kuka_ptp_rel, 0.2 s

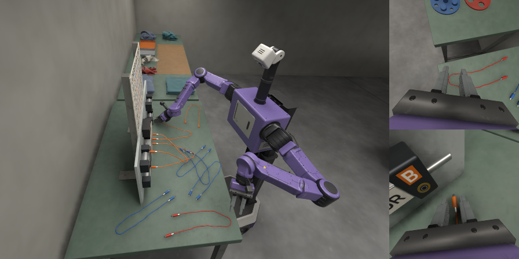R joints 105 66 47 108 11 79 87, 562 -442 19, 53 -52 -67, -69 -72 0, 28. L joints 136 102 54 137 -76 -128 -48, 395 448 164, 30 44 -85, 82 -57 0, 28. Torso joints 741. Base. Camera 771 780 954, -31 -71 -64, -94 33 8

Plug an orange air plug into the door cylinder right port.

R: PTP_REL {A1 -0.04, A2 -0.13, A3 0.06, A4 -0.32, A5 0.31, A6 -0.35, A7 -0.15}
R: GRIP(0.1)
L: PTP_REL {A1 -0.01, A2 -0.31, A3 -0.12, A4 -0.18, A5 -0.02, A6 0.17, A7 0.05}
